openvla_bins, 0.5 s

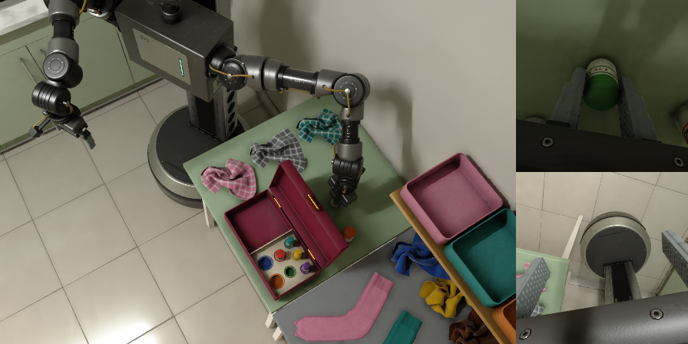R -543 -109 1501, -3 40 91, -86 -48 18, 110. L 291 98 1839, -3 40 92, 51 80 -33, 31. Base. Camera 1753, 3 -40 -91

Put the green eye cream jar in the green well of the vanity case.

128 128 128 128 128 128 255 131 113 95 128 128 128 1 128 128 128
